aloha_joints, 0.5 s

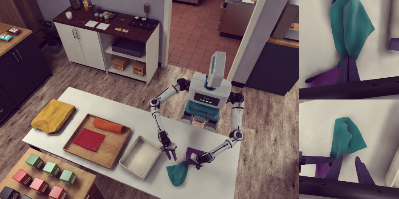R joints 79 33 -82 71 95 -65 36, 613 -124 93, 18 41 -89, 0 -91 -42, 40. L joints 69 14 -76 55 93 -67 33, 579 -5 22, 0 -50 -87, 0 -87 50, 2. Torso joints 358. Base. Camera 1346 -31 1721, -59 -24 -77, -37 93 -1
[1.205, 0.247, -1.324, 0.961, 1.630, -1.176, 0.577, 0.01, 1.380, 0.584, -1.437, 1.239, 1.659, -1.141, 0.632, 0.31, 0.358, 0.000, 0.000, 0.000]

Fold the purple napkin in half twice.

[1.206, 0.247, -1.325, 0.961, 1.630, -1.177, 0.578, 0.01, 1.452, 0.408, -1.550, 1.100, 1.468, -1.199, 0.716, 0.31, 0.358, 0.000, 0.000, 0.000]
